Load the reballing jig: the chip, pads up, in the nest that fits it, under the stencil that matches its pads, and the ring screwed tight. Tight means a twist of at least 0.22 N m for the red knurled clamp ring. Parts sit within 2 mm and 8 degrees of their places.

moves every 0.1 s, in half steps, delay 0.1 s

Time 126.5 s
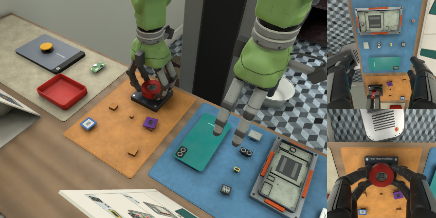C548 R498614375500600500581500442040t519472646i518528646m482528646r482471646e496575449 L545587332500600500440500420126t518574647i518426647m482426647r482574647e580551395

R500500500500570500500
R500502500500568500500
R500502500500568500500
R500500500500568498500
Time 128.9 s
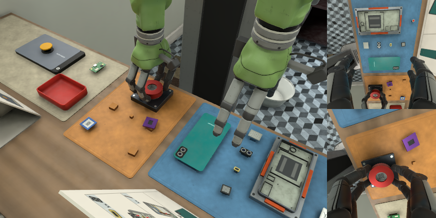C548 R498614375500600500427500432045t519470646i518531646m482531646r482468647e496580447 L544587332500600500440500420126t518574647i518426647m482426647r482574647e580551395

Ri500507500m500509500
Rm500507500r500495500
Rm500502500
hold
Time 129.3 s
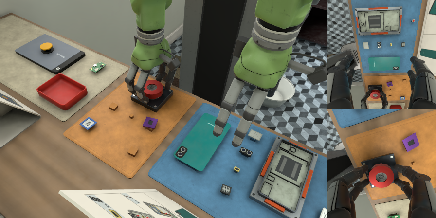C548 R498614375500600500427500432059t519462646i518537646m482538646r482462647e496580447 L544587332500600500440500420126t518574647i518426647m482426647r482574647e580551395

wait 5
R500500502500456500500
R500500502500410500500
R500498502500388500500
R500498502500386500500
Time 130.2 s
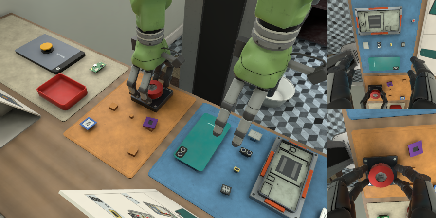C548 R498615375500600500442500419059t519462646i518538646m482538646r482462647e496580447 L544587332500600500440500420126t518574647i518426647m482426647r482574647e580551395

R502498502500386500500
R500500502500386500500
R502500500500386500500
R502500500498386500500
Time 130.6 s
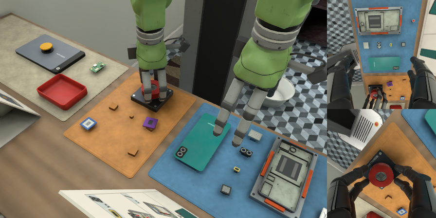C548 R498614375500600500529500404060t519462646i518538646m482538646r482462647e496577448 L544587332500600500440500420126t518574647i518426647m482426647r482574647e580551395

R500498502498386500500
R500498502500386502500
R500498502500386502500
R502500502500384500500
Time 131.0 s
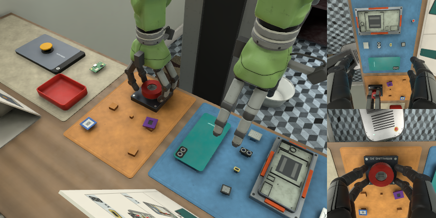C548 R498614375500600500589500455060t519462646i518538646m482538646r482462647e496575449 L544587332500600500440500420126t518574647i518426647m482426647r482574647e580551395

R502500502500386500500
R500500502500386500500
R500498502500386500500
R500498502498386500500
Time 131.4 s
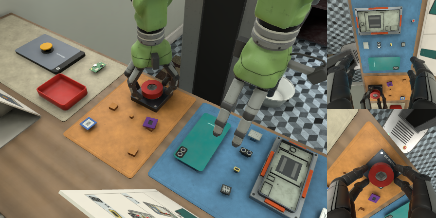C548 R499615375500600500594500534060t519462646i518538646m482538646r482462647e496572450 L544587332500600500440500420126t518574647i518426647m482426647r482574647e580551395

R502498502498386500500
R502500502500386500500
R502500502500386500500
R500498502498386500500
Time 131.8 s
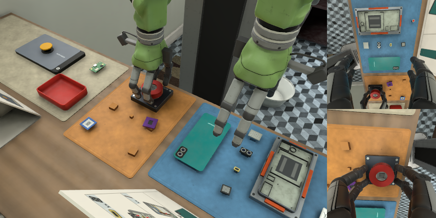C548 R499615376500600500539500592060t519462646i518538646m482538646r482462647e496569450 L544587332500600500440500420126t518574647i518426647m482426647r482574647e580551395

R500498502498386500500
R500498502500386500500
R502500502500386502500
R502500502498386500500
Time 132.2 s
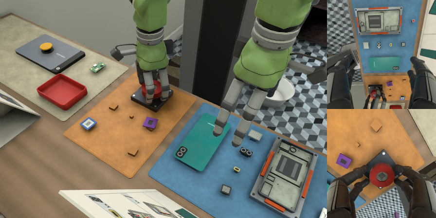C548 R498614376500600500460500592060t519462646i518538646m482538646r482462647e496566451 L544587332500600500440500420126t518574647i518426647m482426647r482574647e580551395

R500498502498386500500
R500498500500386500500
R500498502500386500500
R502498502500386500500
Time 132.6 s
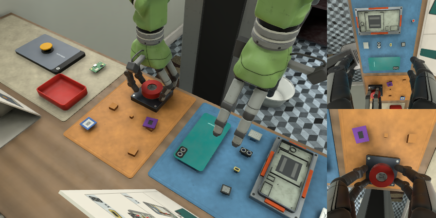C548 R498614376500600500406500534060t519462646i518538646m482538646r482462647e496563452 L544587332500600500440500420126t518574647i518426647m482426647r482574647e580551395

R500500502498386500500
R500500502498392500500
R500498502500430500500
hold
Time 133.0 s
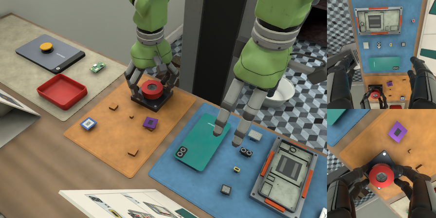C548 R498615376500600500410500456060t519462646i518538646m482538646r482462647e496559452 L544587332500600500440500420126t518574647i518426647m482426647r482574647e580551395

R502500502500496500500
hold
Rt499503500i500497500m500497500r500503500
Rt499508500i500492500m500492500r500508500
Rt500505500i500496500m500495500r500505500
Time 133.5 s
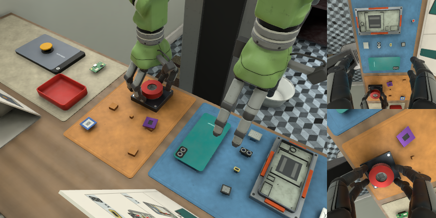C548 R498615376500600500416500446059t519463646i518537646m482538646r482462647e496559452 L544587332500600500440500420126t518574647i518426647m482426647r482574647e580551395

Rt500504500i500494499m500493499r500507499
Ri500499500m500499500r500502500
Rt500504500i500496500m500496500r500505500
Ri500496501m500496501
Rt500504500r500505500
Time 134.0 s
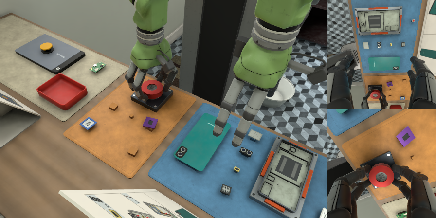C548 R498615376500600500416500446046t518469646i518531646m482531646r482469646e496559452 L544587332500600500440500420126t518574647i518426647m482426647r482574647e580551395

Rt500501500i500498500m500498500r500503500
Rt500506499i500492498m500491498r500510498
Rt500510498i500485496m500485496r500516496
Rt500511497i500484495m500483495r500518495
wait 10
R500500500500508500500
R500500500500524500500
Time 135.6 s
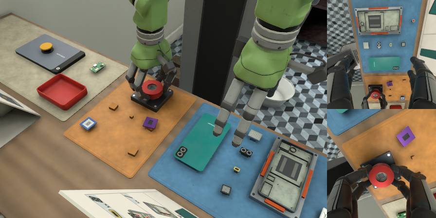C548 R498615376500600500416500446040t519472646i518528646m482528646r482472647e496559452 L544587332500600500440500420126t518574647i518426647m482426647r482574647e580551395

R500502500500540500500
R502502500500550500500
R502502502500558500500
R502502502500564500500
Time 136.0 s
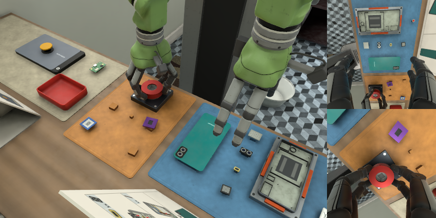C548 R498615376501600500405501468039t519472646i518527646m482528646r482472646e496560452 L544587332500600500440500420126t518574647i518426647m482426647r482574647e580551395

R500502500500568500500
R502500500500570502500
R502502502500570502500
R502502500500568500500
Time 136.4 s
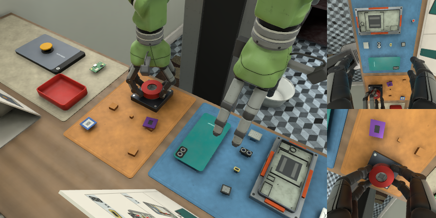C548 R498615376500600500401500514039t519472646i518528646m482528646r482472646e496562452 L544587332500600500440500420126t518574647i518426647m482426647r482574647e580551395

R500500500500568500500
R500500502500568500500
R502502500500570500500
R502502500500570500500
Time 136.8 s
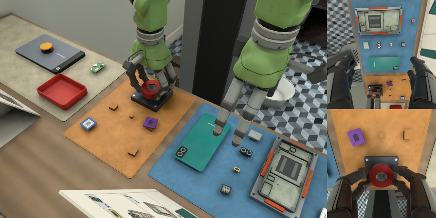C548 R498615376500600500419500559039t519473646i518528646m482529646r482472646e496564452 L544587332500600500440500420126t518574647i518426647m482426647r482574647e580551395

R502500500500566500500
R502502502500562500500
R502502500500558500500
R502500500500552500500
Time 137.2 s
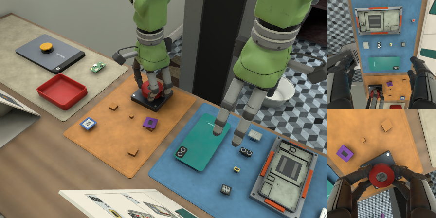C548 R498615376500600500455500589040t519473646i518528646m482529646r482472646e496566451 L544587332500600500440500420126t518574647i518426647m482426647r482574647e580551395

R502500500500546500500
R502502500500542500500
R502502500500540500500
R502500500500536500500
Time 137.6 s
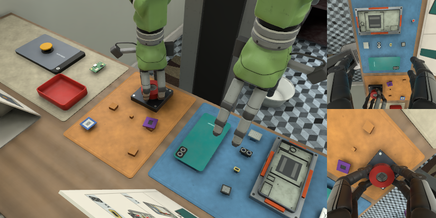C548 R498615376500600500488500599040t519473646i518528646m482529646r482472646e496568451 L544587332500600500440500420126t518574647i518426647m482426647r482574647e580551395

R502500500500534500500
R502502500500530500500
R502502500500528500500
R502500500500526500500
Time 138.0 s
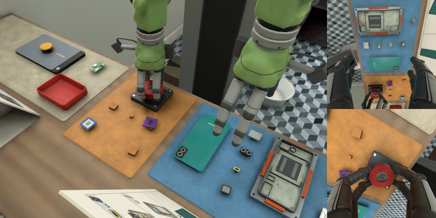C548 R498615376500600500513500599040t519473646i518528646m482529646r482472646e496569451 L544587332500600500440500420126t518574647i518426647m482426647r482574647e580551395

R502500500500524500500
R502500500500524500500
R502502500500524500500
R502502500500524500500
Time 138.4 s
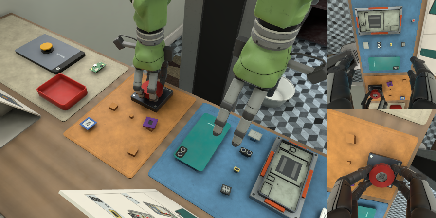C548 R498615376500600500529500596040t519473646i518528646m482529646r482472646e496569451 L544587332500600500440500420126t518574647i518426647m482426647r482574647e580551395

R502500500500524500500
R502500500500524500500
R502500500500524500500
R502502500500524500500
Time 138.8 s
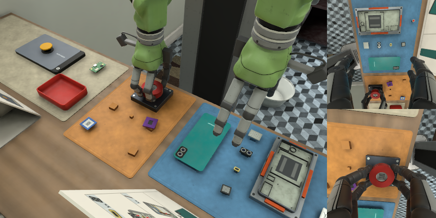C548 R498615376500600500545500589040t519473646i518528646m482529646r482472646e496570450 L544587332500600500440500420126t518574647i518426647m482426647r482574647e580551395

R502502500500522500500
R502500500500522500500
R502500500500524500500
R502502500500524500500
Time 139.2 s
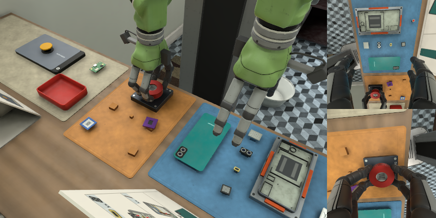C548 R498615376500600500561500579040t519473646i518528646m482529646r482472646e496571450 L544587332500600500440500420126t518574647i518426647m482426647r482574647e580551395

R502500500500524500500
R502500500500524500500
R502502500500524500500
R502502500500524500500
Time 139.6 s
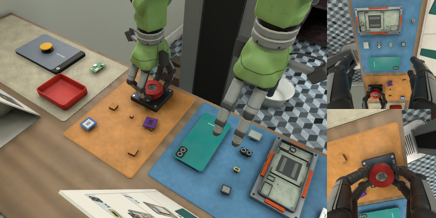C548 R498615376500600500574500567040t519473646i518528646m482529646r482472646e496571450 L544587332500600500440500420126t518574647i518426647m482426647r482574647e580551395

R502500500500524500500
R502500500500524500500
R502502500500524500500
R502500500500522500500
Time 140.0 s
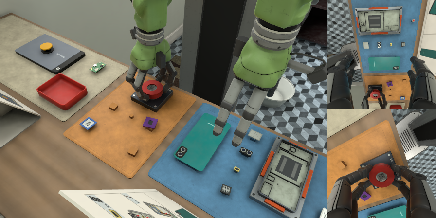C548 R498615376500600500585500553040t519473646i518528646m482529646r482472646e496572450 L544587332500600500440500420126t518574647i518426647m482426647r482574647e580551395

R502500500500522500500
R502502500500524500500
R502502500500524500500
R502500500500524500500
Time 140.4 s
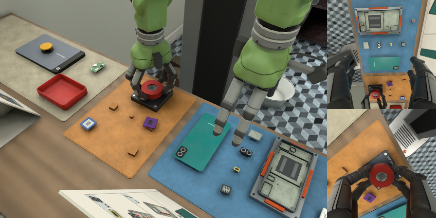C548 R498615376500600500593500538040t519473646i518528646m482529646r482472646e496573450 L544587332500600500440500420126t518574647i518426647m482426647r482574647e580551395

R502500500500524498500
R502502500500524498500
R502502500500524500500
R502500500500524500500
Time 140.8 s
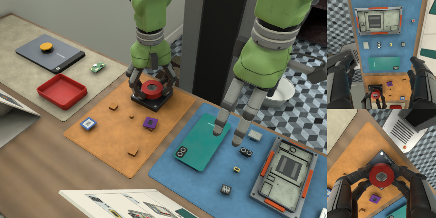C548 R498615376500600500598500521040t519473646i518528646m482529646r482472646e496573450 L544587332500600500440500420126t518574647i518426647m482426647r482574647e580551395

R502500500500524500500
R502500500500524500500
R502502500500522500500i501485497m501484496r501515496
R502502500500522500500
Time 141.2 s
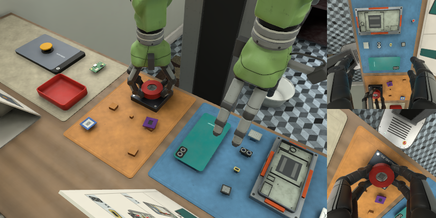C548 R498615376500600500600500503040t519473646i518528646m482529646r482472646e496574449 L544587332500600500440500420126t518574647i518426647m482426647r482574647e580551395

R502500500500524500500
R502500500500524500500
R500502500500524500500
R500500500500524500500
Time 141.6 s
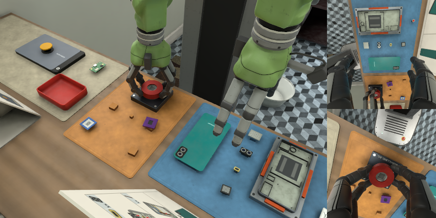C548 R498615376500600500599500486040t519472646i518528646m482528646r482472646e496575449 L544587332500600500440500420126t518574647i518426647m482426647r482574647e580551395

R500500500500524500500i501485496m501484496r501516496
R500502500500524500500
R500502500498524500500
R500500500498524500500
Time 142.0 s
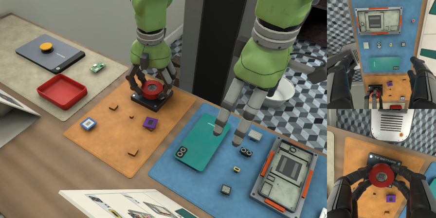C548 R498615375500600500595500469040t519472646i518528646m482528646r482472646e496575449 L544587332500600500440500420126t518574647i518426647m482426647r482574647e580551395

R500500500500524500500
R500500498500524500500
R500502500500524500500
R500502500500524500500
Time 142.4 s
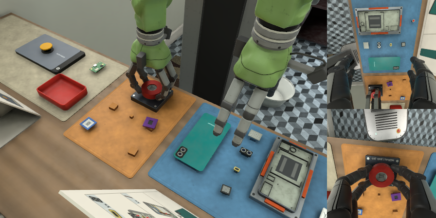C548 R498615375500600500588500453040t519472646i518528646m482528646r482472646e496576449 L544587332500600500440500420126t518574647i518426647m482426647r482574647e580551395

R500500500500522500500
R500500500500522500500i501485496m501484496r501516496
R500500500500518500500i501485496m501484496r501516496
R500500500500510500500i501485496m501484496r501516496
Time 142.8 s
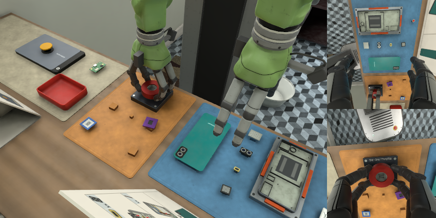C548 R498615375500600500579500439040t519472646i518528646m482528646r482472646e496576449 L544587332500600500440500420126t518574647i518426647m482426647r482574647e580551395

Ri501485496m501484496r501516496
Ri501485496m501484496r501516496
Ri501485496m501484496r501516496
R500500500500504500500i501485496m501485496r501516496
R500502500500512500500i501485496m501485496r501516496
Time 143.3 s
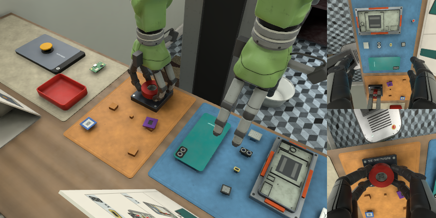C548 R498615375500600500576500435040t519472646i518528646m482528646r482472646e496576449 L544587332500600500440500420126t518574647i518426647m482426647r482574647e580551395

R500502500500518500500i501485496m501484496r501516496
R500500500500522500500i501485496m501485496r501516496
R500500500500522500500i501485496m501484496r501516496
R500500500498522500500i501485496m501484496r501516496
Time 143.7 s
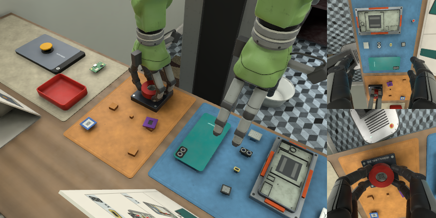C548 R498615375500600500570500428040t519472646i518528646m482528646r482472646e496577448 L544587332500600500440500420126t518574647i518426647m482426647r482574647e580551395

R500502500498522500500i502485496m501484496r502516496
R500500500500522500500i502485496m502485496r502516496
R500500500500520500500i502486496m502485496r502516496
R500502500500520500500t499510498i502485496m502485496r502516496
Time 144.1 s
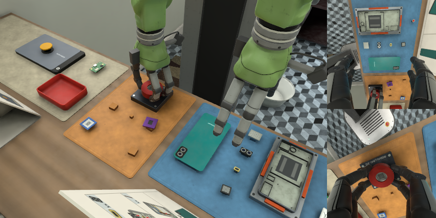C548 R498615375500600500555500417040t519472646i518528646m482528646r482472646e496577448 L544587332500600500440500420126t518574647i518426647m482426647r482574647e580551395

R500500500500522500500i502486496m502485496r502516496
R500500500500522500500i502486496m502485496r502516496
R500500500500522500500i502486496m502485495r502516495
R500500500500522500500i502486496m502485495r502516495
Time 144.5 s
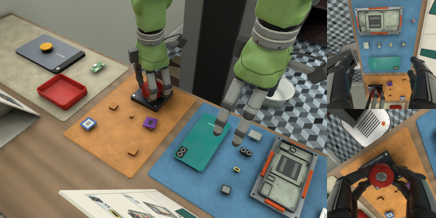C548 R498615375500600500542500409040t518472646i518527646m482528646r482472646e496578448 L544587332500600500440500420126t518574647i518426647m482426647r482574647e580551395

R500500500498522500500i502486496m502485495r502516495
R500500502498520500500i502486496m502485496r502516495
R500500502500520500500i502486496m502485496r502517496
R500500500500522500500i502486496m502485496r502516496
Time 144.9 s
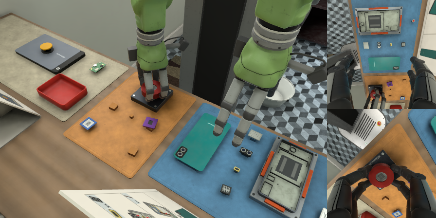C548 R498615375500600500528500404040t518472646i518527646m482528646r482472646e496578448 L544587332500600500440500420126t518574647i518426647m482426647r482574647e580551395

R500500500500522500500i502486496m502485496r502516496
R500500502498522500500i502486496m502485496r502516496
R500500502498522502500i502486496m502485496r502516496
R500500500500522502500i502486496m502485496r502516496
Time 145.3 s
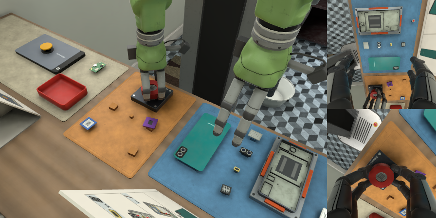C548 R498615375501600500512500401040t518472646i518527646m482528646r482472646e496579448 L544587332500600500440500420126t518574647i518426647m482426647r482574647e580551395

R500502500500522500500i502486496m502485496r502516496
R500500502500522500500i502486496m502485496r502516496
R500500502500522500500i502486497m501485496r502517496
R500500500500522500500i501486496m501485496r501516496
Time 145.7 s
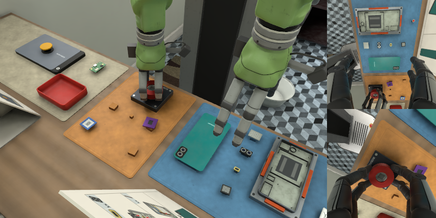C548 R498615375500600500496500400040t518472646i518527646m482528646r482472646e496579448 L545587332500600500440500420126t518574647i518426647m482426647r482574647e580551395

R500500502498522500500t500510497i501486497m501485496r501516496
R500500502498522500500i501486497m501485496r501516496
R500500502500522500500i501486496m501485496r501516496
R500500500500522502500i501485496m501485496r501516496
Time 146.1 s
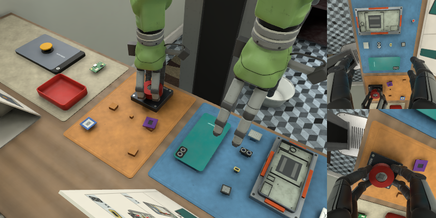C548 R498615375501600500483500402040t518472646i518528646m482528646r482472646e496579448 L544587332500600500440500420126t518574647i518426647m482426647r482574647e580551395

R500500500500522502500i501485496m501485496r501516496
R500500502500522500500i501486496m501485496r501516496
R500500502500522500500i501486496m501485496r501516496
R500500502500522500500i501486496m501485496r501516496
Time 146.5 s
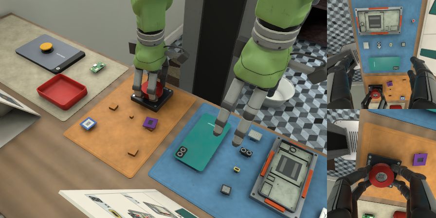C548 R498615375500600500466500406039t519472646i518527646m482528646r482472646e496580447 L545587332500600500440500420126t518574647i518426647m482426647r482574647e580551395

R500500502500522500500i501486496m501485496r501516496
R500500502498522500500i501486496m501485496r501516496
R500500502498522500500i502486496m501485496r502516496
R500500502500522500500i502486496m501485496r502516496
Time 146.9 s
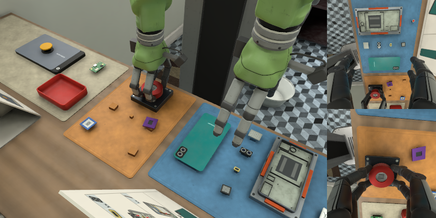C548 R498615376500600500451500413039t519472646i518527646m482528646r482472646e496580448 L545587332500600500440500420126t518574647i518426647m482426647r482574647e580551395

R500500500500522500500i502486496m502485496r502516496
R502500502500522502500i502486496m502485496r502516496
R502500502500522500500i502486496m502485496r502516496
R500500502500522500500i502486496m502485496r502516496
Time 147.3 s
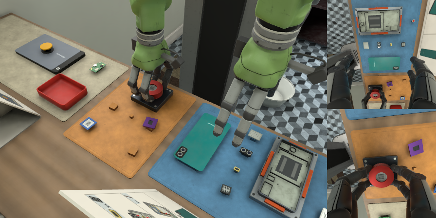C548 R498615376500600500438500421039t519472646i518527646m482528646r482472646e496580447 L545587332500600500440500420126t518574647i518426647m482426647r482574647e580551395

R500500502500522500500i502486496m502484496r502516496
R500500502500520500500i502486496m502485496r502516496
R500500502500516500500i502486496m502485496r502516496
Ri502486496m502485496r502516496
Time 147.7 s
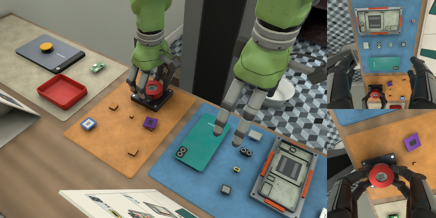C548 R498615376500600500427500432039t519472646i518528646m482528646r482472646e496581447 L544587332500600500440500420126t518574647i518426647m482426647r482574647e580551395

Ri502486496m502485496r502516496
Ri502486496m502485496r502516496
Ri502486496m502485496r502516496
Rt500505499i501493499m501492499r501508499
Rt500499500i500499500m500499500r500501500
Ri500501500m500501500r500499500
Rt500499500i500502500m500502500r500499500
Rt500498500i500502500m500502500r500498500
Rt500497500i500503500m500503500r500498500
Rt500492500i500508500m500507500r500492500
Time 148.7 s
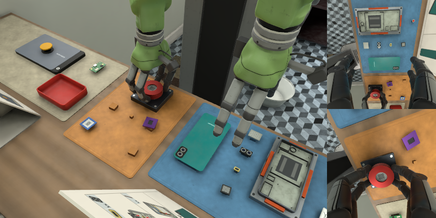C548 R498615376500600500424500435044t519470646i518530646m482530646r482470647e496581447 L544587332500600500440500420126t518574647i518426647m482426647r482574647e580551395

hold
hold
Rr500498500
R502500500
